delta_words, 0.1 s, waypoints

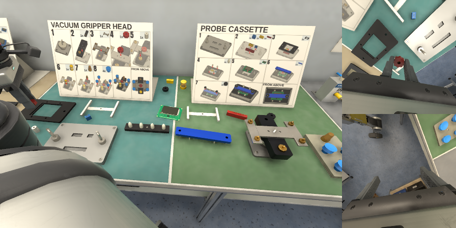R 482 222 -50, 0 100 0, 39 0 92, 110. L -437 304 348, -1 100 0, 47 1 -88, 27. Base. Head 36 46. Camera 429, 0 72 70, 100 0 0

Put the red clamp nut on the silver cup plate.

R down 1 away 1 tipaway 0 L right 126 down 4 away 3 ccw 19 tipright 1 close 27 E499500
